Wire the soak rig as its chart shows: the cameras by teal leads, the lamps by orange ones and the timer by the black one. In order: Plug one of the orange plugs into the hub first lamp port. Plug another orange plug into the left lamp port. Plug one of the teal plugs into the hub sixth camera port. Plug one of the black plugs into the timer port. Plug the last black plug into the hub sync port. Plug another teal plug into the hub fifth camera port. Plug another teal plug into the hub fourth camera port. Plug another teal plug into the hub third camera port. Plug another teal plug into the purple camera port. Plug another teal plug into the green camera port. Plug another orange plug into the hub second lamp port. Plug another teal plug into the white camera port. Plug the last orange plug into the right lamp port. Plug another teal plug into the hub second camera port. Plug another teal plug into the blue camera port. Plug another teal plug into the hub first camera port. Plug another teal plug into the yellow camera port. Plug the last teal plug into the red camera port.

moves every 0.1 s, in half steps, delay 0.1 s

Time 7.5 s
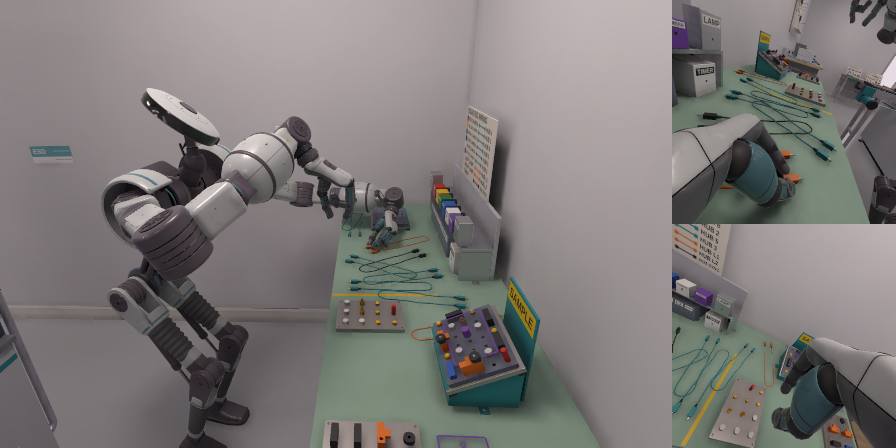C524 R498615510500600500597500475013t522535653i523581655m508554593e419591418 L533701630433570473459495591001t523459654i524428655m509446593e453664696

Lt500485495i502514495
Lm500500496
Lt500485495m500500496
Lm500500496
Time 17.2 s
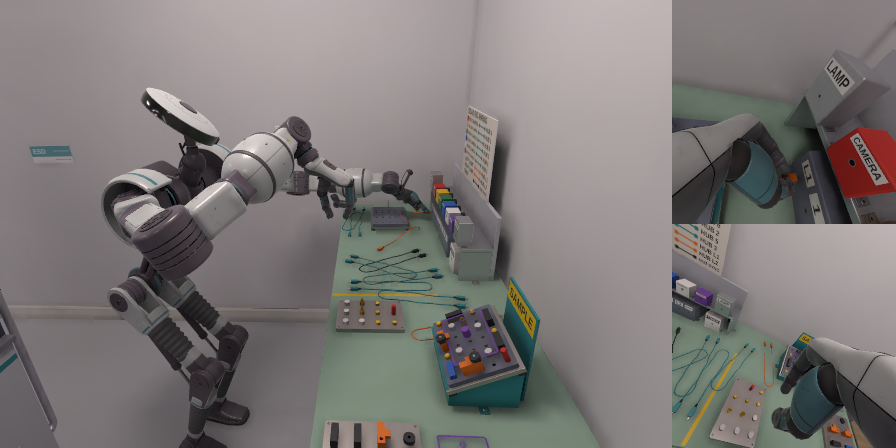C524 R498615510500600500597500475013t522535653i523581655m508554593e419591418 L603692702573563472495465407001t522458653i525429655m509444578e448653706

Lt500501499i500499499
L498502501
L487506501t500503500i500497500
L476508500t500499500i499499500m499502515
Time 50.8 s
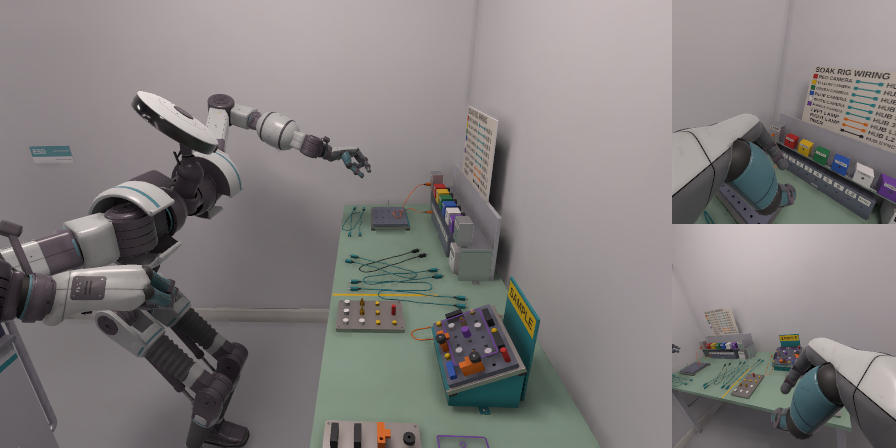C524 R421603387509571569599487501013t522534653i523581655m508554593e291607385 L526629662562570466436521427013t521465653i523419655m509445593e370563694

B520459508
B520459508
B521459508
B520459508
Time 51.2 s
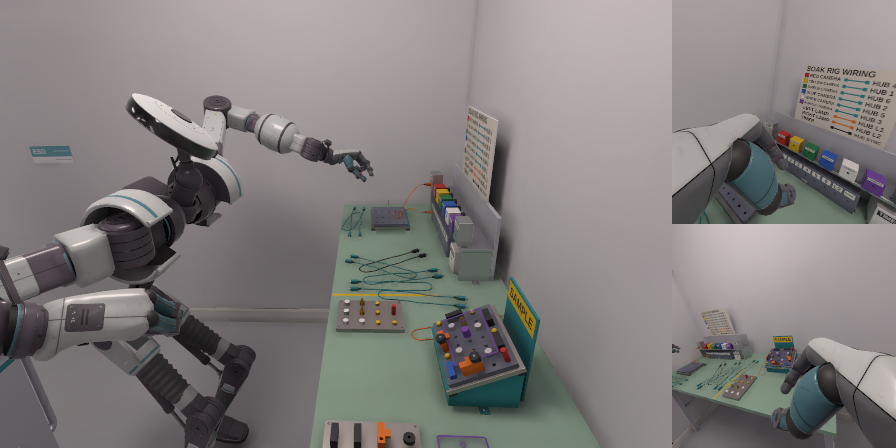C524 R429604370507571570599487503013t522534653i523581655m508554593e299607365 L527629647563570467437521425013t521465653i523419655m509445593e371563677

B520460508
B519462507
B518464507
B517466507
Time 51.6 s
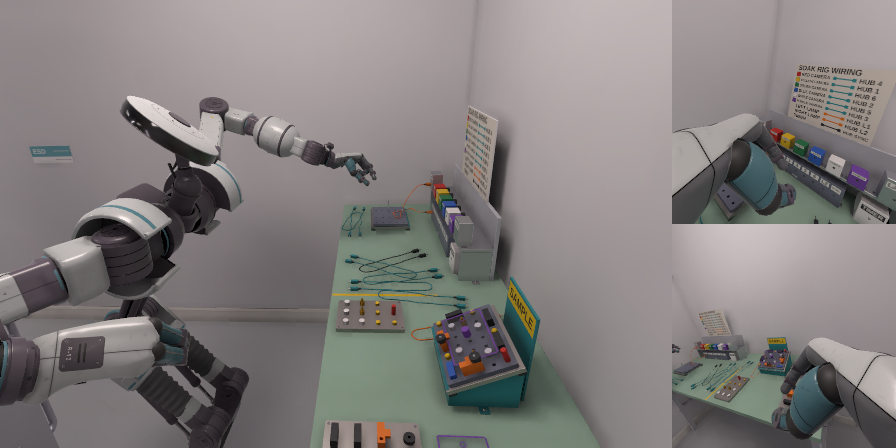C524 R436604356506571570599487505013t522534653i523581655m508554593e307607347 L529629635564570468439521424013t521465653i523419655m509445593e373563659

B516468507
B514471506
B512474505
B511477504
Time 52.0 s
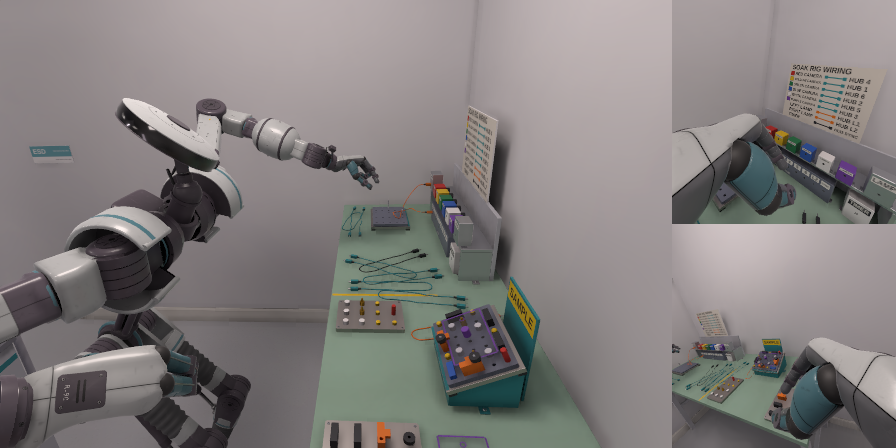C524 R444604342505571570599487507013t522534653i523581655m508554593e314607332 L531629623564570470440521423013t521465653i523419655m509445593e374563645

B510480503
B508484503
B506488503
B504492502
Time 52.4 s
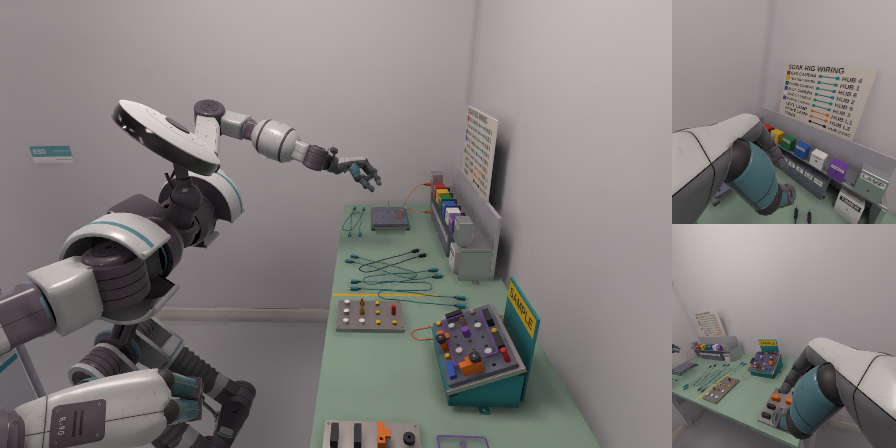C524 R448604333504571570599487508013t522534653i523581655m508554593e319607322 L533629615565570470441521422013t521465653i523419655m509445593e375563637

B502495501
hold
hold
hold
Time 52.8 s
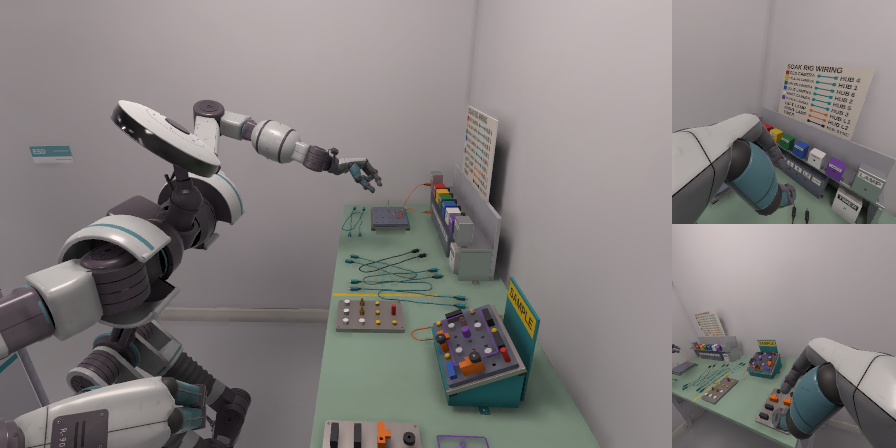C524 R450604332504571570599487508013t522534653i523581655m508554593e320607319 L533629614565570471441521422013t521465653i523419655m509445593e375563634

hold
hold
hold
L500500500
hold
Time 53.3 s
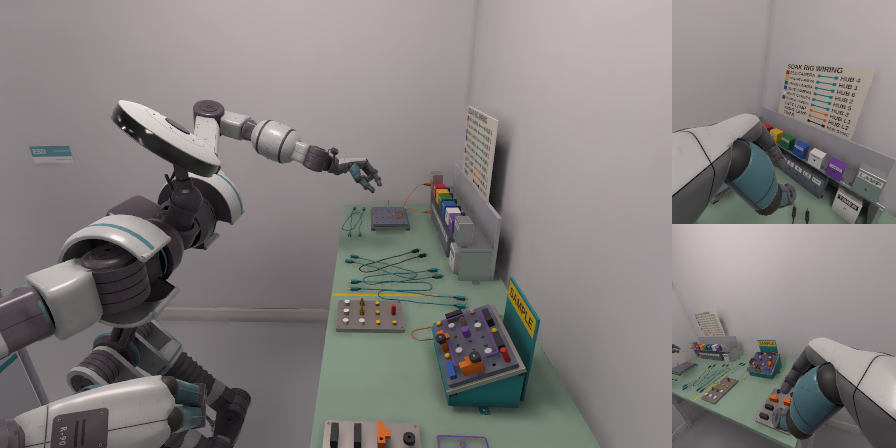C524 R450604332504571570599487508013t522534653i523581655m508554593e320607320 L533629614565570471441521422013t521465653i523419655m509445593e375563634

hold
L507506483498494504500
L515516466495488510500
L523540448493484514500
L528564441492484515500
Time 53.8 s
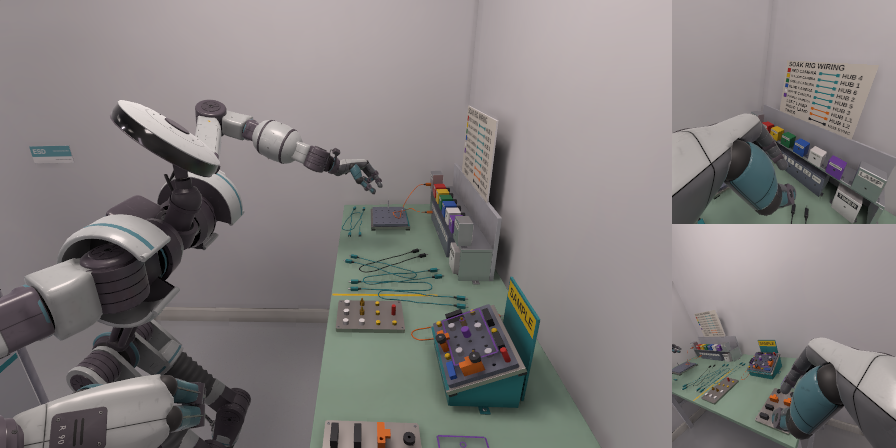C524 R449603332504571570599487508013t522534653i523581655m508554593e320607320 L534630611564572472444518419013t521465653i523419655m509445593e379563635

L529582442492484512500
L532586448492484509500
L534586451491482505500
L540582452491478502500
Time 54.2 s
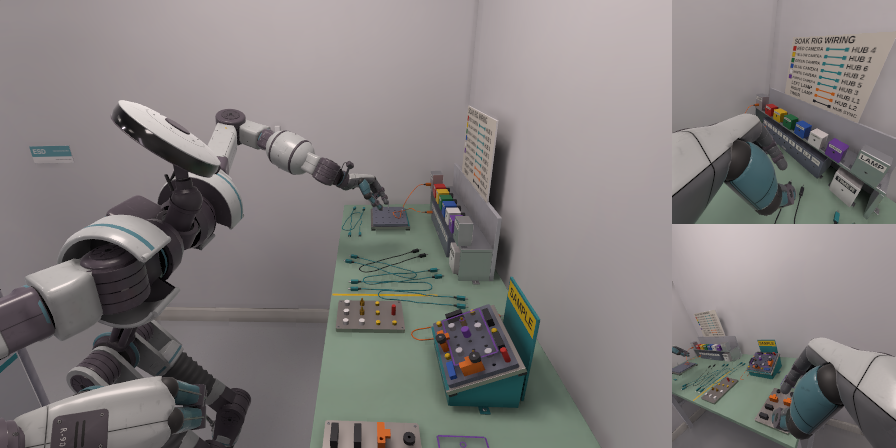C524 R450604332504571570599487508013t522534653i523581655m508554593e320607319 L540645600561575475452509413013t521465653i523419655m509445593e396575641

L543578452492474499500e602636516
L547572453493472495500e603648505
L545566458495472494500
L543558464493472492500
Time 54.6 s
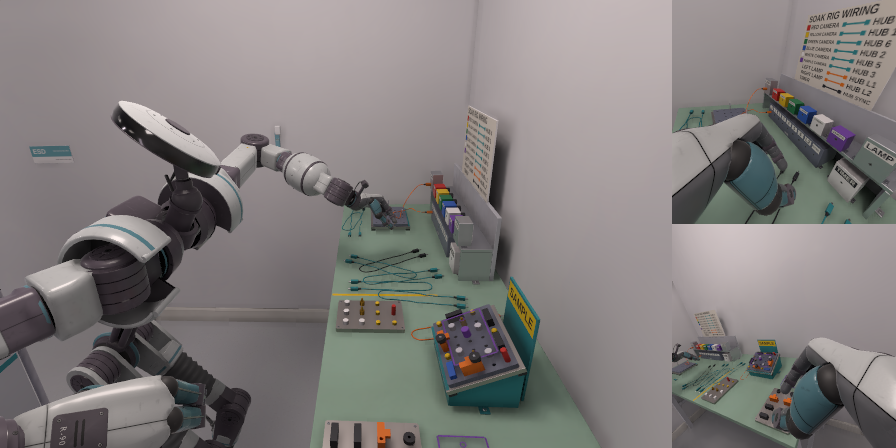C524 R450604332504571570599487508013t522534653i523581655m508554593e320607319 L548661590564574480467503406013t521465653i523419655m509445593e416601645

L540554467493472492500e571676469
L542556466495472491500e571676451
L546562462495468488500e574672435
L552570459495466488500
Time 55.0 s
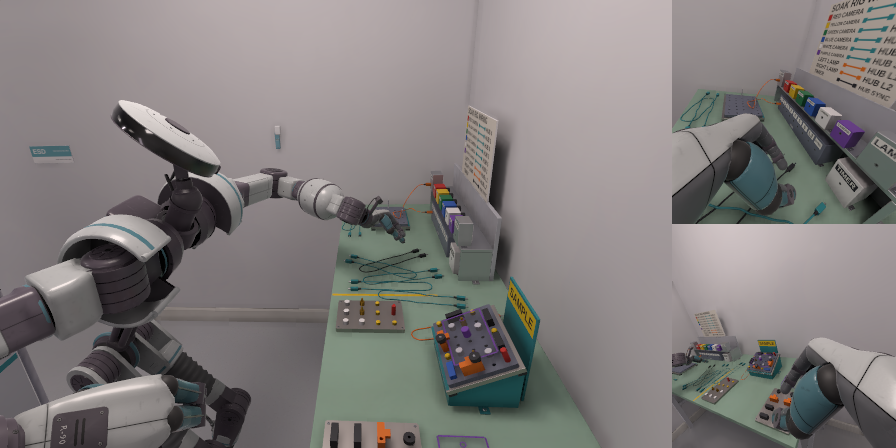C524 R450603332504571570599487508013t522534653i523581655m508554593e320607319 L557672584571570490486500401013t521465653i523419655m509445593e431636639

L552576459497466487500
L545572463498470489500
L535562470499476490500e547580435
L523544480499484493500
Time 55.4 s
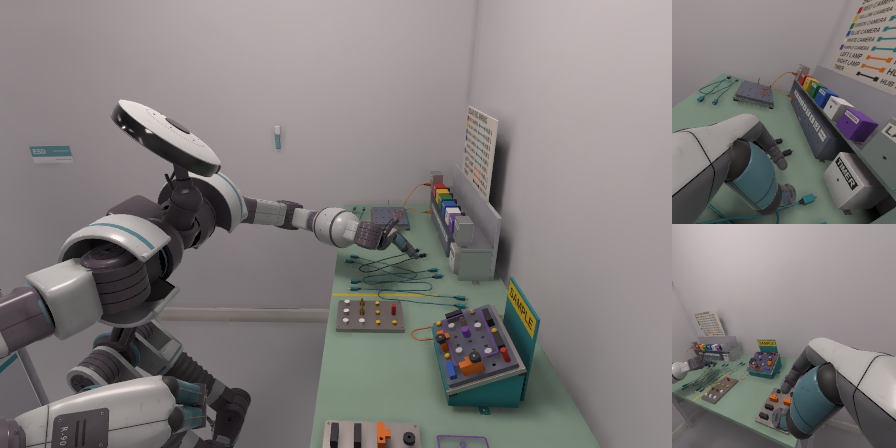C524 R450604332504571570599487508013t522534653i523581655m508554593e320607319 L567686577576565504508496400013t521465653i523419655m509445593e445664623

L514530488500490494500
L509516495500494497500
hold
hold
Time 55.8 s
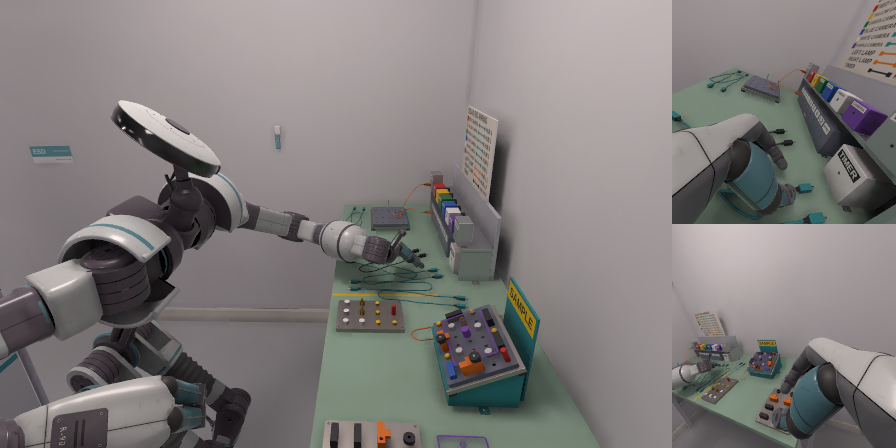C524 R450603332504571570599487508013t522534653i523581655m508554593e320607319 L570693574578562510516496401013t521465653i523419655m509445593e450672617

hold
L524506503
L546512504
L559518507e529510475
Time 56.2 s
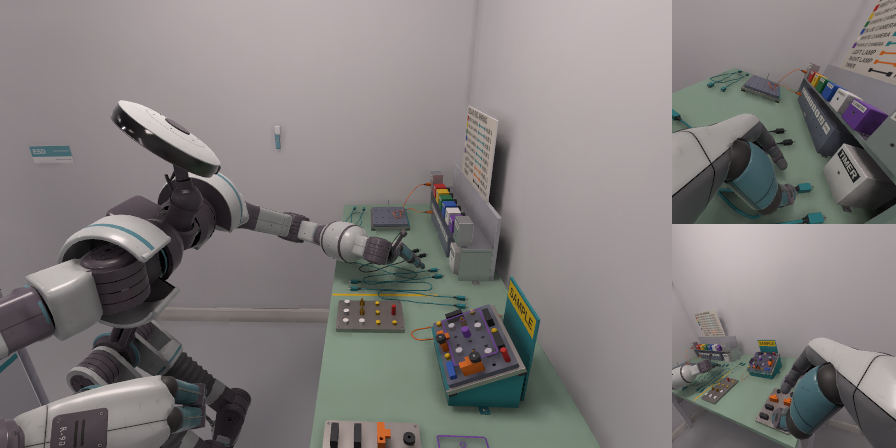C524 R449603332504571570599487508013t522534653i523581655m508554593e320607319 L572693575578562511517496401013t521465653i523419655m509445593e450672616

L552522508e524506479
L534524505e515506484
L515526502499500498500
L504528502
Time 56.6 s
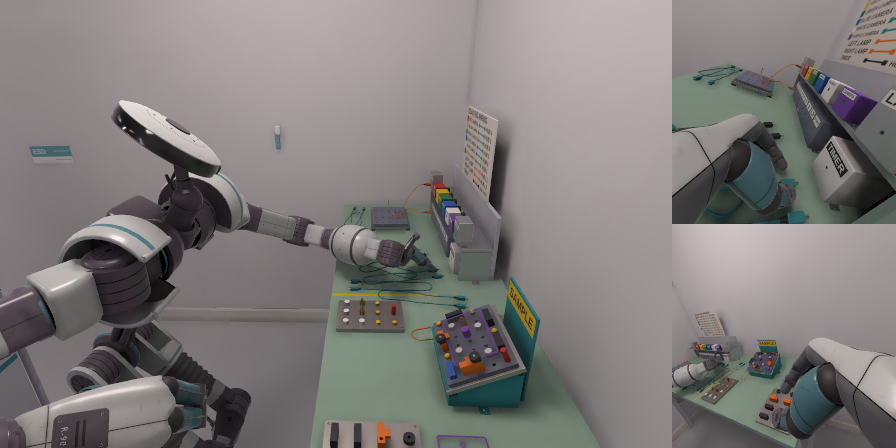C524 R450604332504571570599487508013t522534653i523581655m508554593e320607319 L582698576578562511517496401013t521465653i523419655m509445593e455674611

L500526500
L500516500
hold
hold
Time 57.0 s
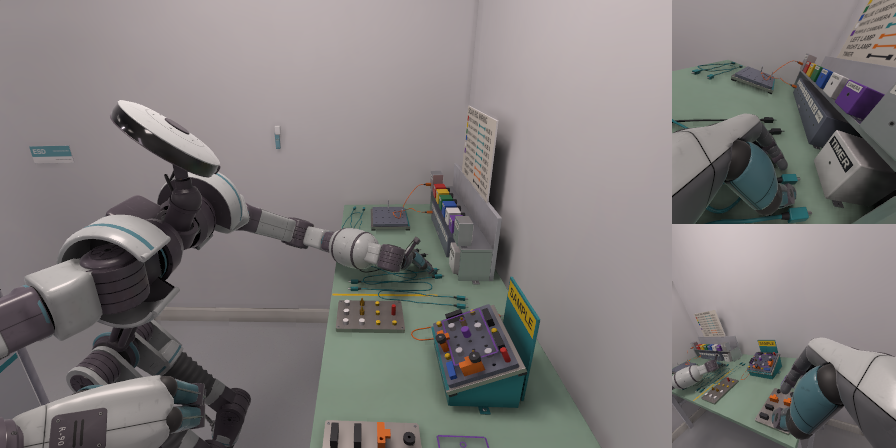C524 R449603332504571570599487508013t522534653i523581655m508554593e320607320 L583701576578561510517495402013t522465653i524419655m509445593e455676610

hold
L502506499t500496500i500503500
L502504496t500495500i500505500
hold
Lt499495500i500505500
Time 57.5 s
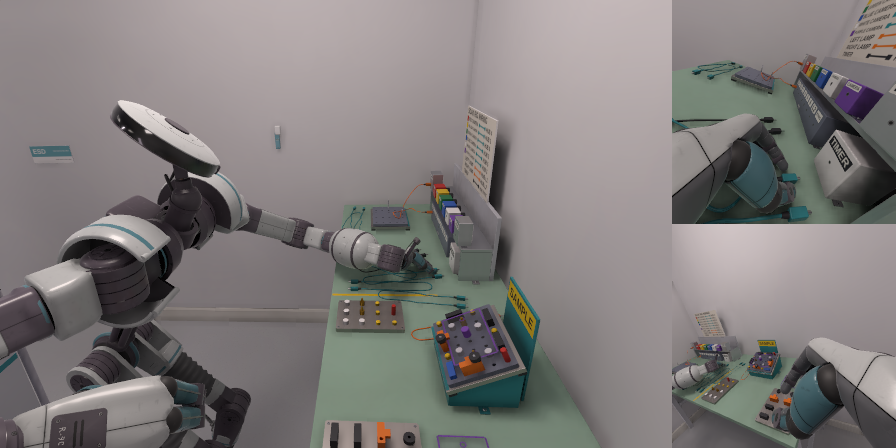C524 R449603332504571570599487508013t522534653i523581655m508554593e320607320 L583701576578561511517496402008t522462653i524422655m509445593e455676610

Lt499496500i500505500
Lt499495500i500505500
Lt499495500i500506500
Lt499495500i500504500
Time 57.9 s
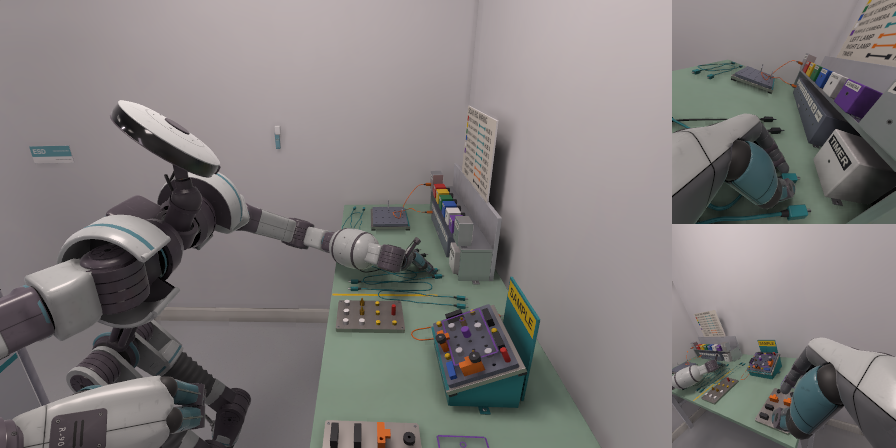C524 R449603332504571570599487508013t522534653i523581655m508554593e320607319 L583701575578561510517495402002t523458654i524426655m509445593e455676610

Lt499495498i501505498m500500499
Lt500490496i502510496m500501496
Lt500486494i502515494
Lt500486495i502514495m500500496
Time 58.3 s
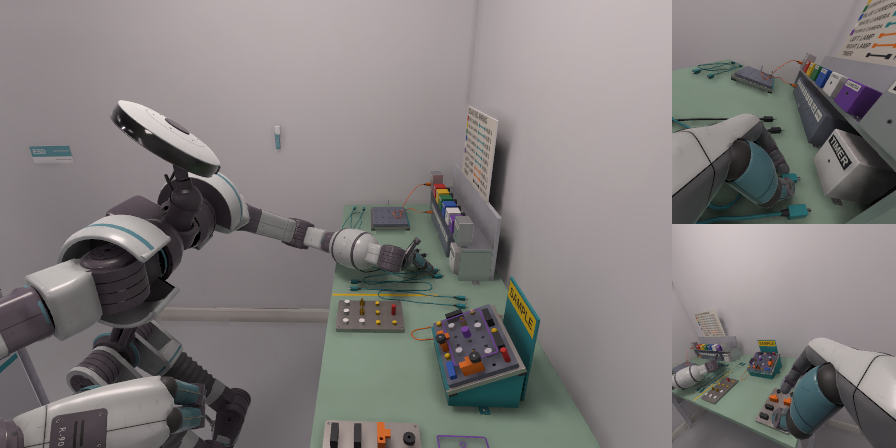C524 R450604332504571570599487508013t522534653i523581655m508554593e320607320 L583702575578561510517495401000t523457653i524428655m509446591e455676610

Lt500486496m500500496
Lm500500496
Lm500500496
L500496500
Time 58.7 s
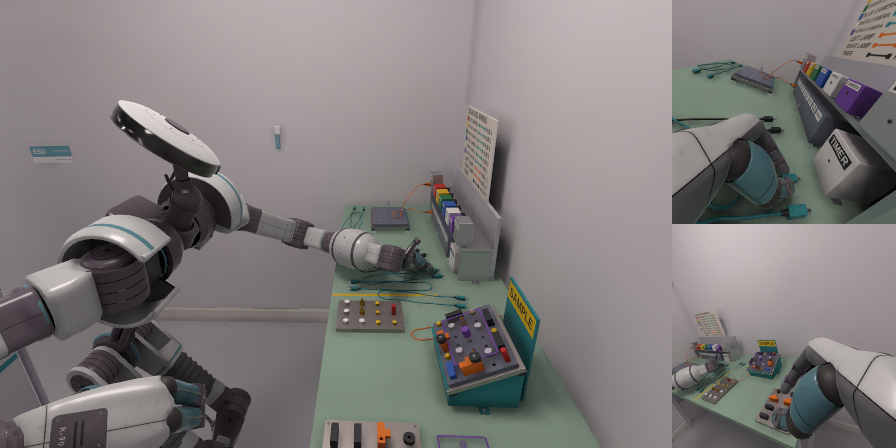C524 R450603332504571570599487508013t522534653i523581655m508554593e320607320 L583702575578561510517495402000t523457653i524429655m509446586e455676610

L500484500m500500496
L497464500t500488496i502511496m500500496e507484508
L494442502t500493498i501507498e506474513
L487422503503504500500t501494499i501506499m500499497e501466523
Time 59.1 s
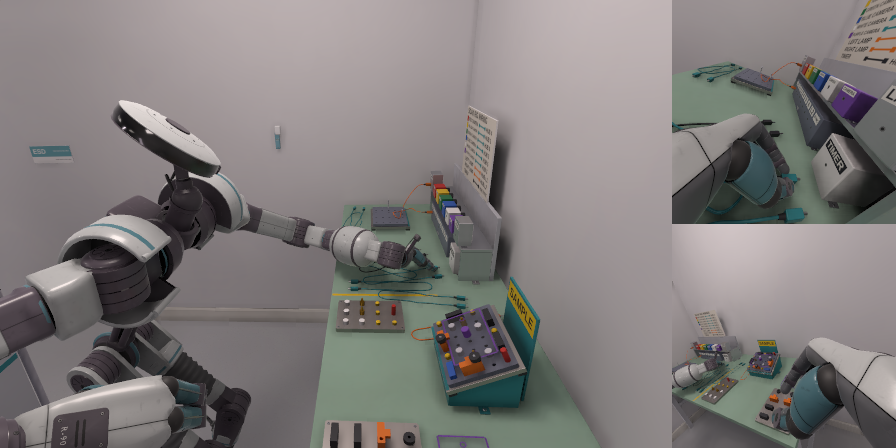C524 R450604332504571570599487508013t522534653i523581655m508554593e320607320 L582697575578562510517495402000t522456653i524428655m509446581e455675610

L477404504503510500500e492456536
L464398510504516499500m500499499e475444554
L452398518507522499500t501493498i501507497e456430568
L443410529507526499500t501492497i501509497e435414581
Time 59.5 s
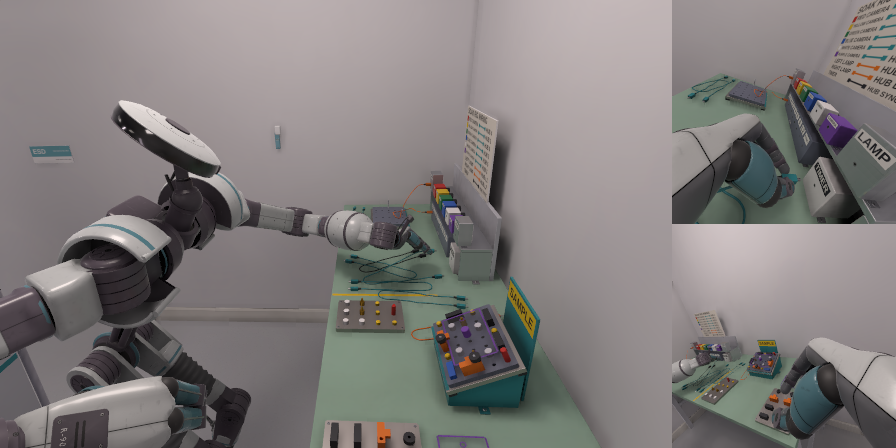C524 R450604332504571570599487508013t522534653i523581655m508554593e320607320 L577678576579561506509498400000t522457653i524428655m509445579e454666617

L439426540506526498500t501490497i501510497e418396588
L442440549506526498500t501488496i502512496e408374589
L452454558504522499500t501487496i502513495
L463468567503518500500t502486496i503514495
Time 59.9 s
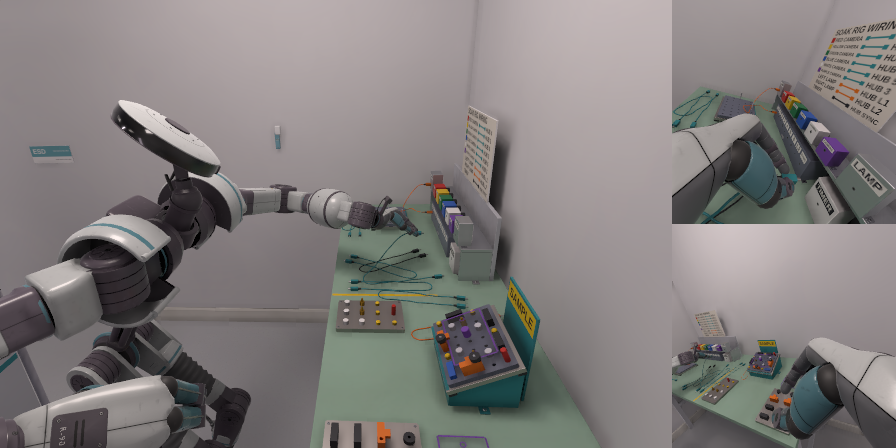C524 R450603332504571570599487508013t522534653i523581655m508554593e320607320 L565663584580559495492503400000t522456653i524429655m509444579e439646634

L475478578500514500500
L491486593498508501500i502513496
L507496605495502504500m500500499
L524508609494496505500
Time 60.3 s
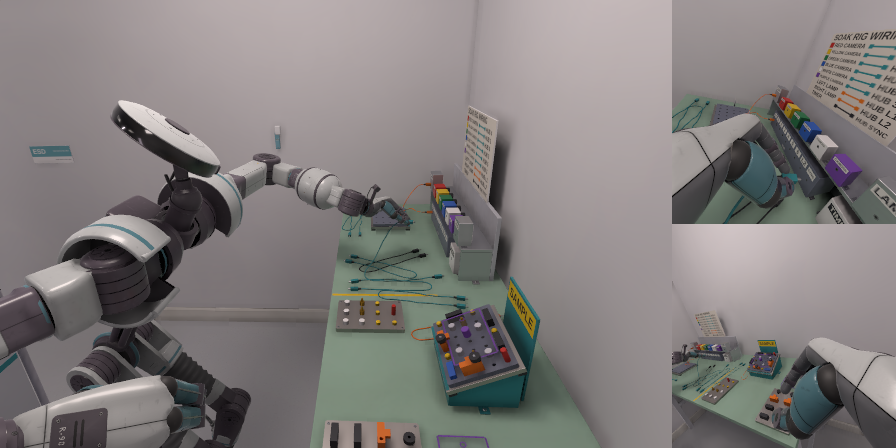C524 R449603332504571570599487508013t522534653i523581655m508554593e320607320 L561659601580559489484503401000t522456653i525428655m509444579e423617644

L537522606493492504500
L549534598494490502500
L557546589494490502500
L562558576495488504500
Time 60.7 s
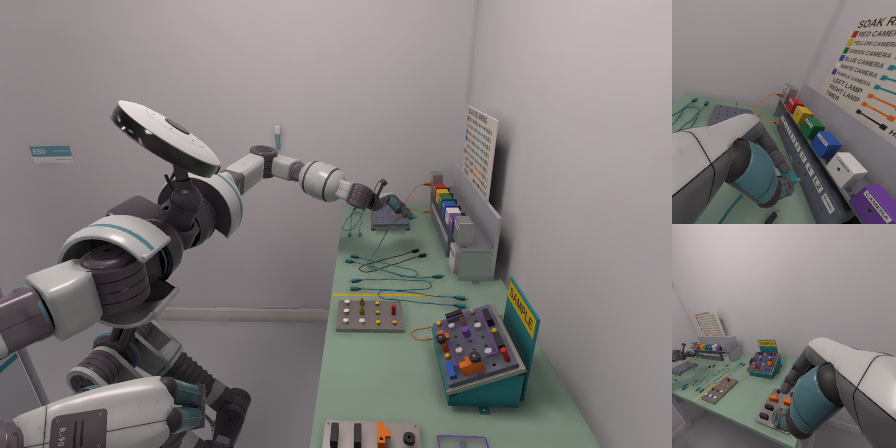C524 R450604332504571570599487508013t522534653i523581655m508554593e320607320 L569664621579561490489498401000t522456653i524428655m509444578e420609644

L565568562495490504500
L568578547496492501500
L564578534499494498500e547606469
L554572519e540586470
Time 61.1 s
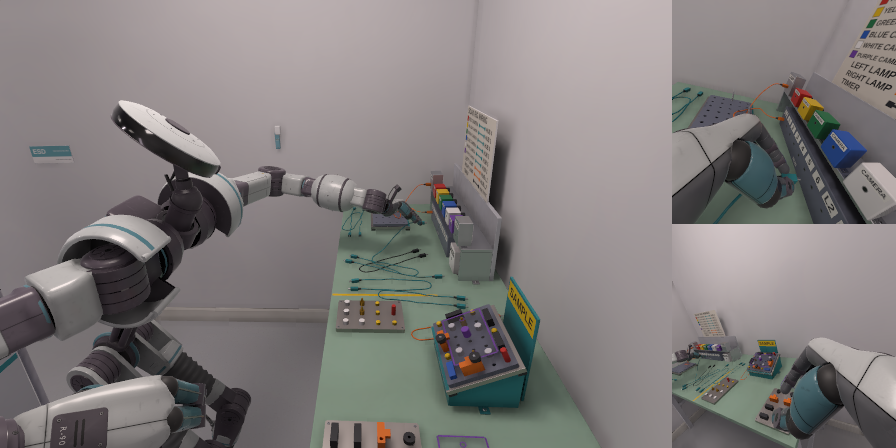C524 R450603332504571570599487508013t522534653i523581655m508554593e320607320 L582678633578562492494494400000t522456653i524428655m509444578e427629641

L541554507502496499500e533564474
L527540500500498500500
L517524498
L507512499t502491498i501510497
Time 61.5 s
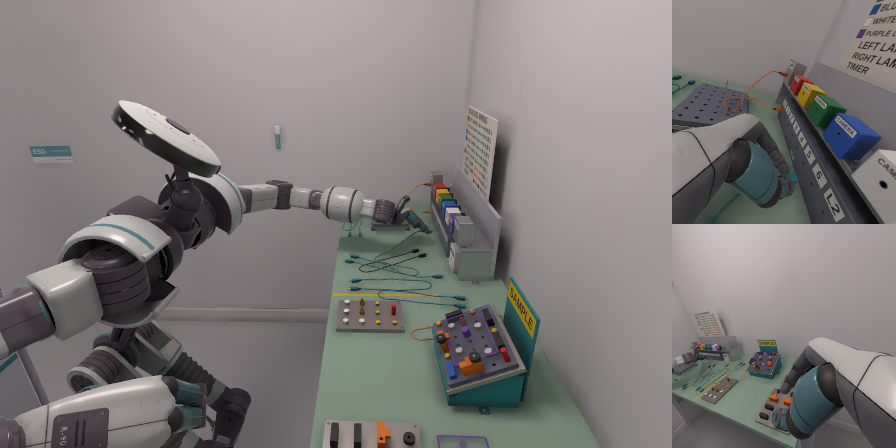C524 R450604332504571570599487508013t522534653i523581655m508554593e320607319 L589688635578562493496494400000t522456653i524428655m509444578e434643636

Lt502495499i501506498
Lm500500501
hold
Lt501494498
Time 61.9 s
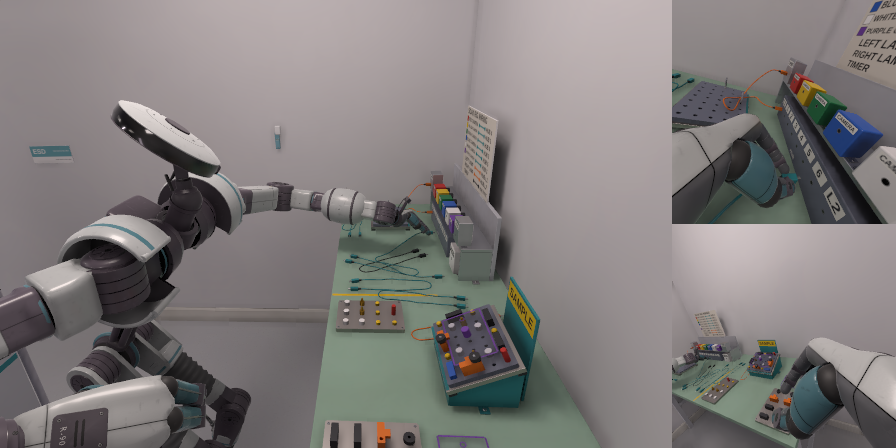C524 R450603332504571570599487508013t522534653i523581655m508554593e320607319 L590689635578562493496495400000t523457654i524428655m509444579e435645636

L503502500
L510504496500498500500
L519508494500498497500
L525508492500498497500
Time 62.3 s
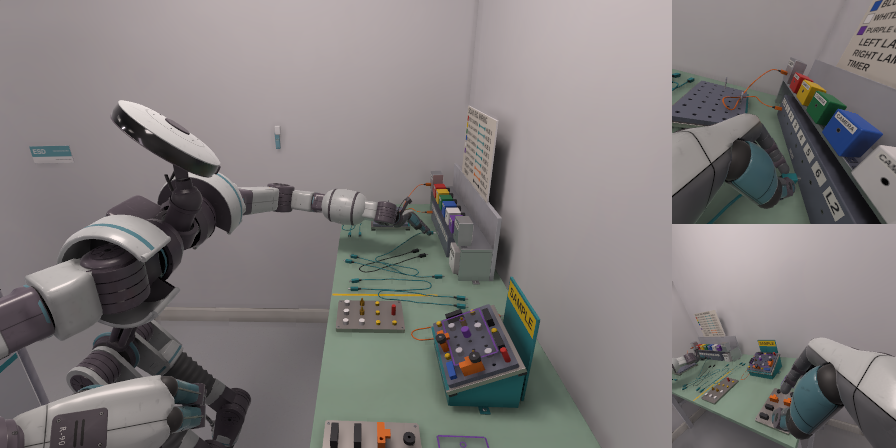C524 R450603332504571570599487508013t522534653i523581655m508554593e320607319 L591689635578562494497495400000t523457653i524428655m509444579e436646635

L523508493
L519504494500498500500
L513504497
hold
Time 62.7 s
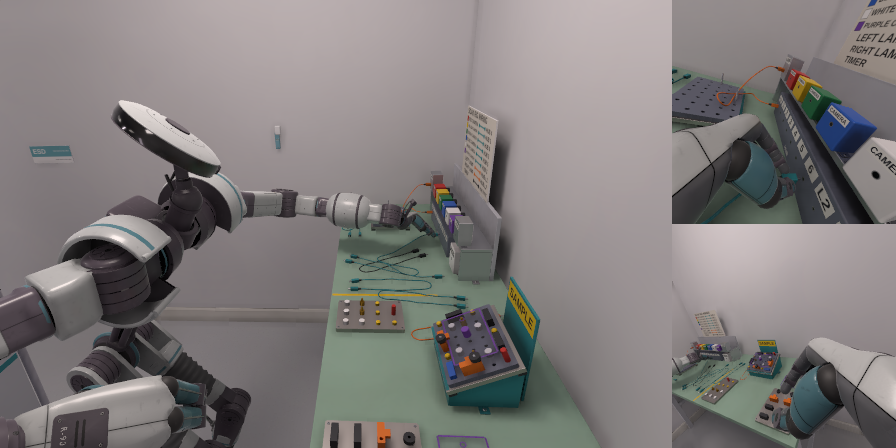C524 R450604332504571570599487508013t522534653i523581655m508554593e320607319 L596691633579562495497494400000t523457653i524428655m509444579e440651632

hold
hold
L503502500500500497500
L504504502
L505508503
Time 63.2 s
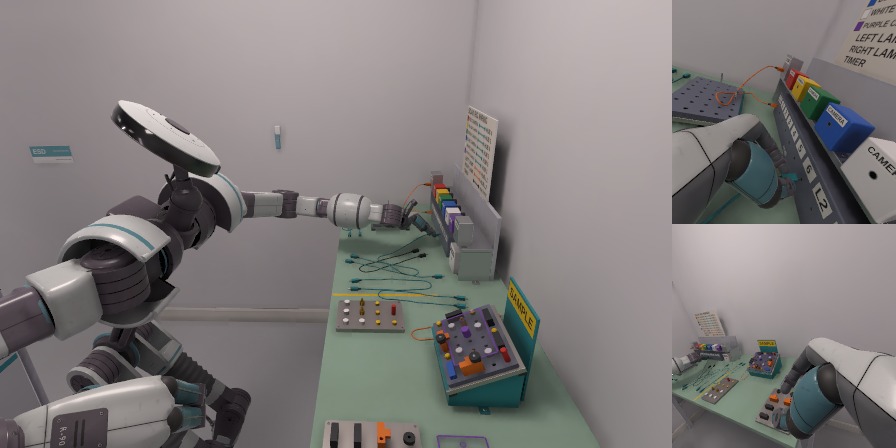C524 R450603332504571570599487508013t522534653i523581655m508554593e320607319 L596691633579561495498495400000t523457653i524428655m509444579e441652631

L507506505
L507506502
L507504502
L506502500t501493498i501507498
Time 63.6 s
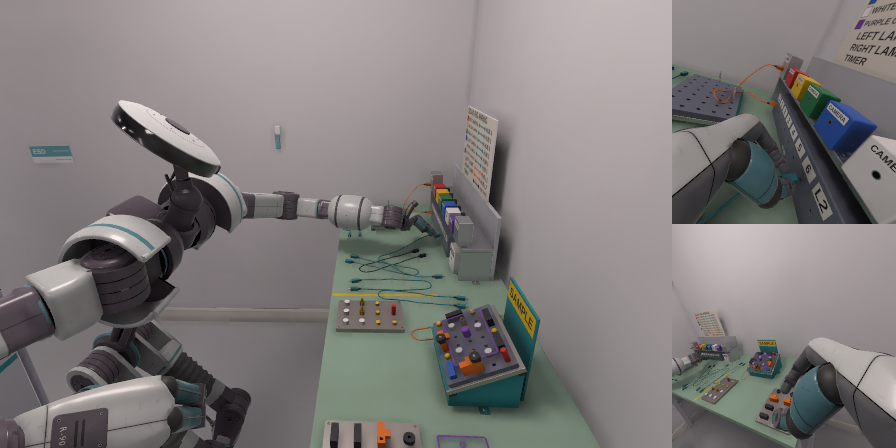C524 R450603332504571570599487508013t522534653i523581655m508554593e320607320 L598692634579561495497495400000t523457653i524428655m509444579e441653630

Lt501494498i501506498
L503500500t501492498i501508498
Lt501491497i501509497
Lt502490497i502510497
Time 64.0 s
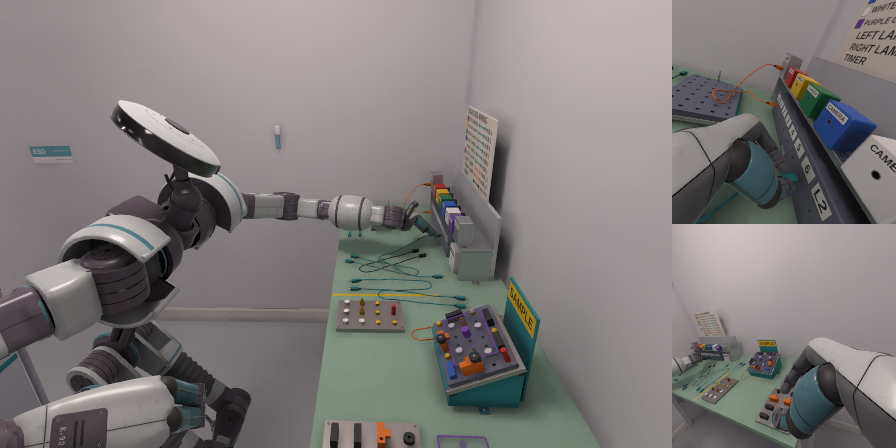C524 R450603332504571570599487508013t522534653i523581655m508554593e320607319 L598692634579561495498495400000t522457653i524428655m509444579e442653630

Lt502488497i502512496
Lt502487497i502513496
L504502499t503481494i503520493
L506502498t503479493i504521492
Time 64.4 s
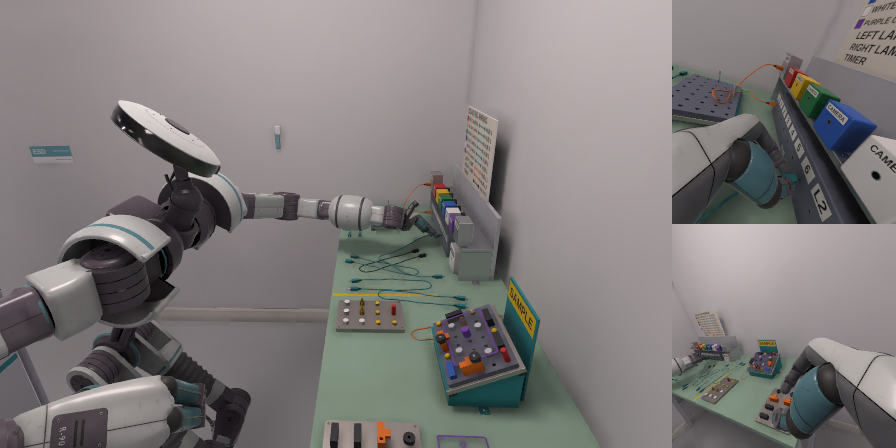C524 R450603332504571570599487508013t522534653i523581655m508554593e320607319 L598692634579561495498495400000t522456653i524428655m509444579e442653630

L510504496t503478492i504522491
L512504495i504522491
L513506494t504479492m500500499
L512504492
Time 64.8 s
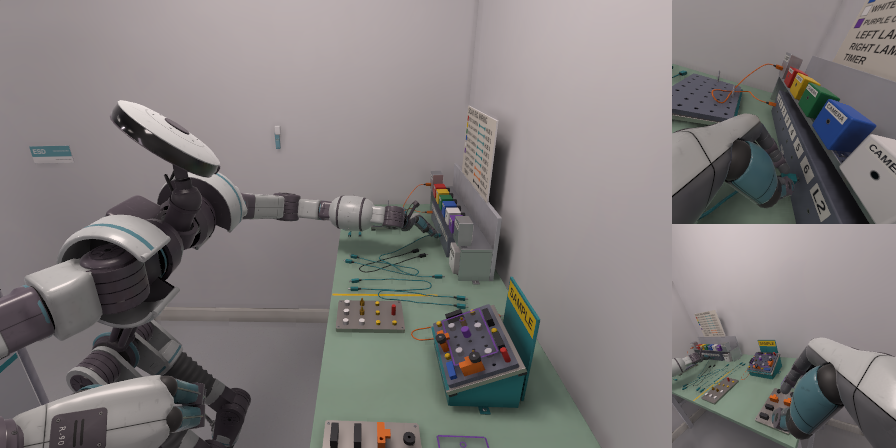C524 R449603332504571570599487508013t522534653i523581655m508554593e320607319 L599692634579561495498495400000t522455653i524429655m509444579e443654629

L510506494
L510508496
L511508498
L511504498
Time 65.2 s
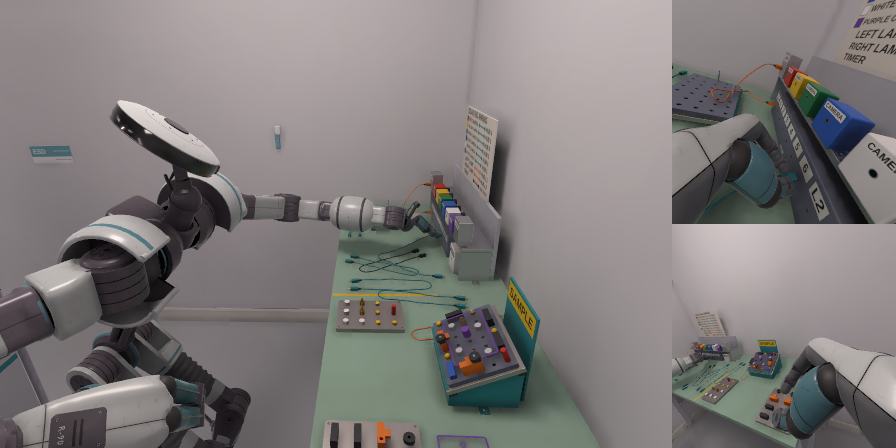C524 R449603332504571570599487508013t522534653i523581655m508554593e320607319 L599693634579561495498495400000t522455652i524428655m509444578e443655629

L513502497
L514502495
L515504492
L515508492
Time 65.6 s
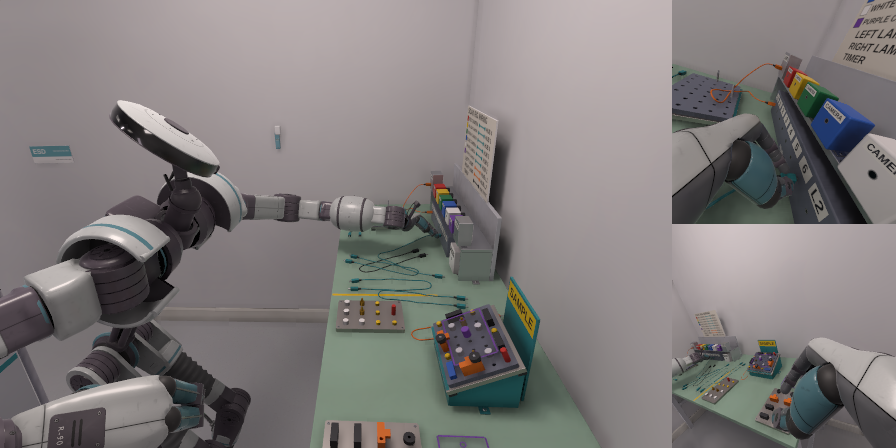C524 R449603332504571570599487508013t522534653i523581655m508554593e320607319 L599692634579561495498495400000t521455652i524428655m509444578e443655629

hold
hold
L509508495
hold
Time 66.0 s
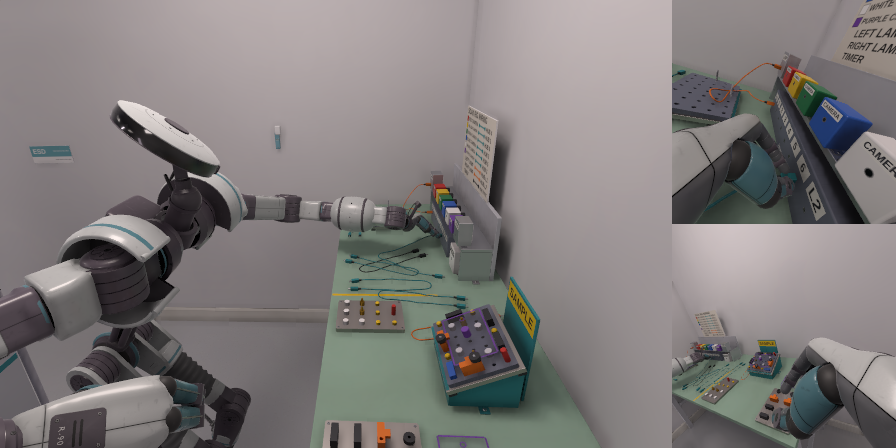C524 R449603332504571570599487508013t522534653i523581655m508554593e320607320 L600692634579561495498495400000t522455652i524428655m509444578e444655628

hold
L506504498t504483495i503518494
L503502500t501494498i501507498
Lt499500500i500499500
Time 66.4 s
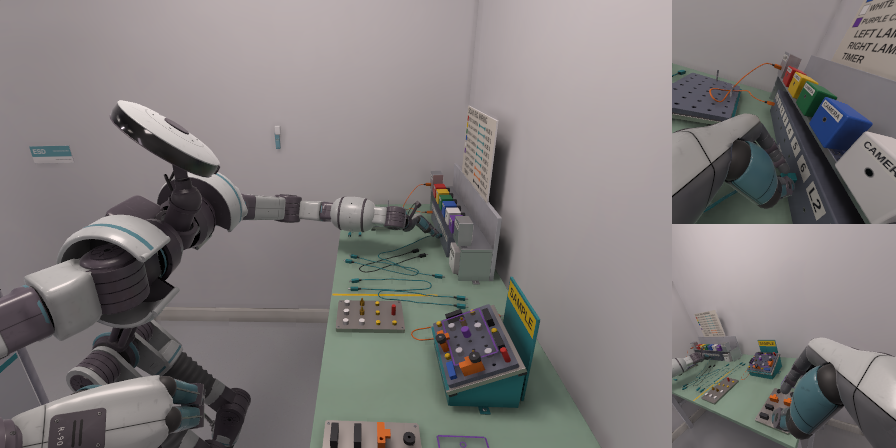C524 R449603332504571570599487508013t522534653i523581655m508554593e320607320 L600692634579561495498495400000t522455653i524428655m509444578e444655628

Lt500501500
Li500499500
L502502499t501501500
Lt501502500i500498500
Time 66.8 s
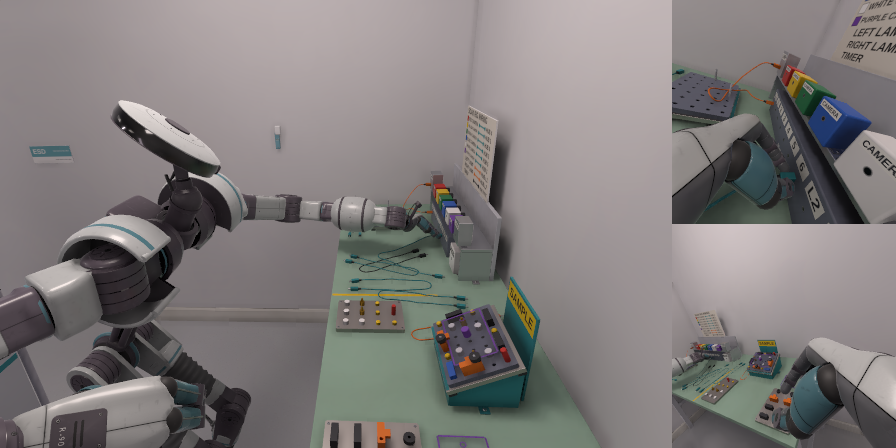C524 R450604332504571570599487508013t522534653i523581655m508554593e320607320 L601693633579561495498495400001t522457653i524426655m509444578e444655628

Lt500506500i499495499m500500502
Li499494499m500504505
Lt499504500i499496499m500500507
Li500499500m500502507
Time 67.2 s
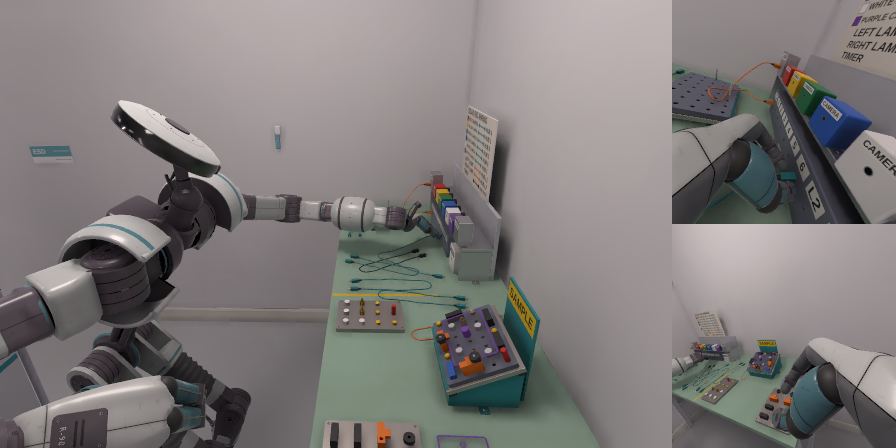C524 R450603332504571570599487508013t522534653i523581655m508554593e320607320 L601693633579561495498495400008t522462653i523421654m509447582e444655628

L493496501t500503500i500498500m499499509
L483488502e489478515
L469476504m500498504
L454464506m500499502
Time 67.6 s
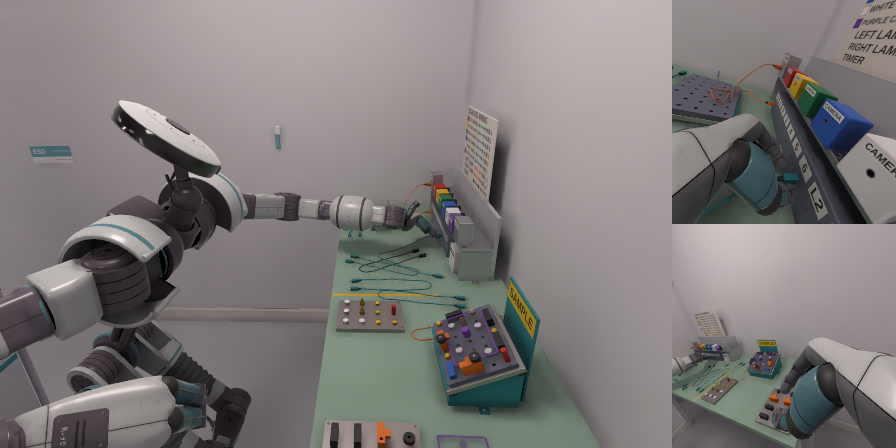C524 R450604332504571570599487508013t522534653i523581655m508554593e320607319 L598691634579561495498495400012t522465653i523418654m508446591e443654629

L444454496503496500500
L437450480508488501500
L443458460513480499500m500500501
L455474443517472501500
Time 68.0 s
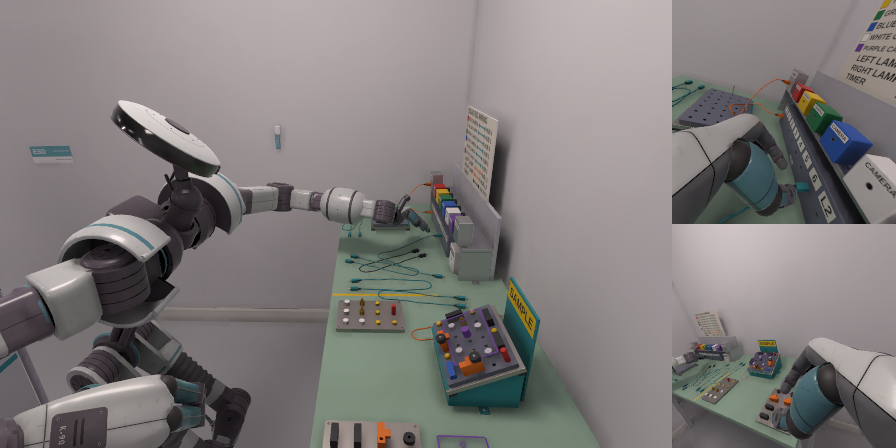C524 R449603332504571570599487508013t522534653i523581655m508554593e320607320 L587682632580560502503498400013t522465653i523418654m508446592e435645635

L457496434514468501500e535548470
L451514429506466500500e536554465
L436526434499466498500e525550470
L423536443490468498500
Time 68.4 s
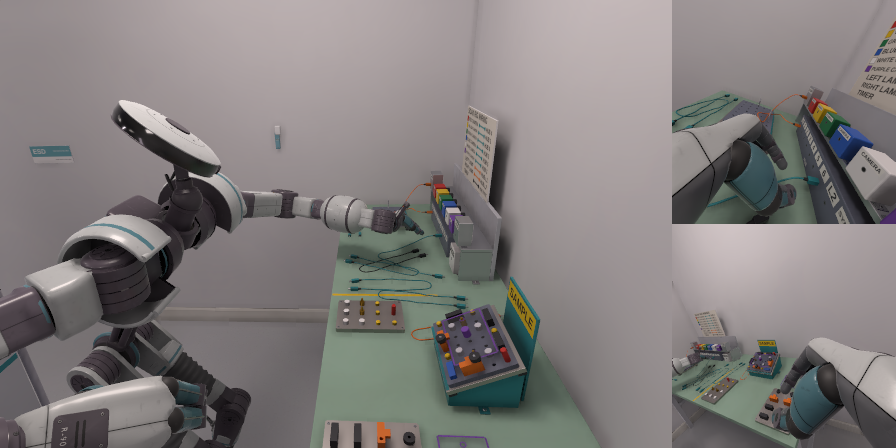C524 R450604332504571570599487508013t522534653i523581655m508554593e320607319 L577682620577559523524505403013t522465653i523418654m509446593e439651632

L426540456487474498500
L440544468487480498500e487548482
L460542479492486499500e486558478
L475536487494490500500e489552478
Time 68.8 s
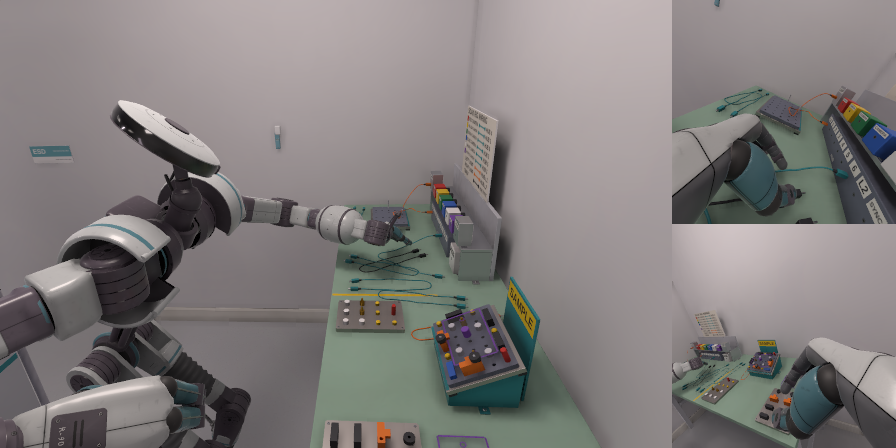C524 R449603332504571570599487508013t522534653i523581655m508554593e320607319 L563689612574559530540497408013t522465653i523418654m509446593e439660629

L488524492e494534484
hold
hold
hold
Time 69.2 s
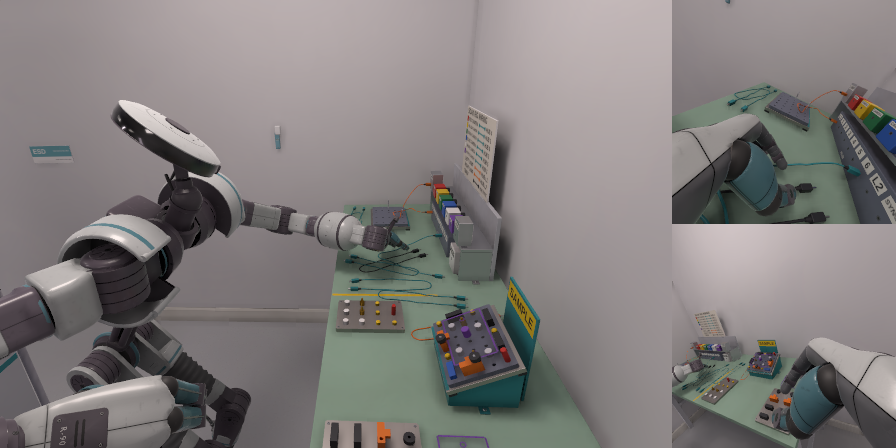C524 R450603332504571570599487508013t522534653i523581655m508554593e320607320 L561693610574560532543496410013t522465653i523418654m509446593e437667626

L525506510e507530481
L548514521500502500500e511556461
L558522526e514560456
L554522525502502499500e516538467
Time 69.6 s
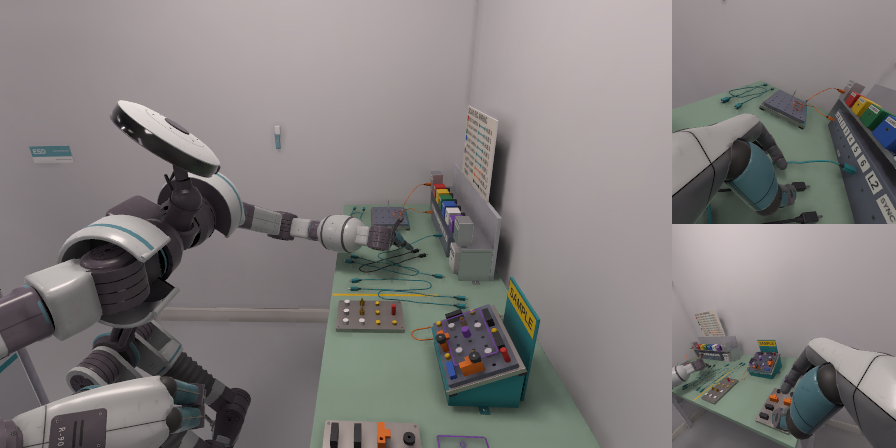C524 R449604332504571570599487508013t522534653i523581655m508554593e320607320 L565694612573560531542495409013t522465653i523418654m509446593e438672622

L536526516502502499500
L517528507
L504528502
L501526502
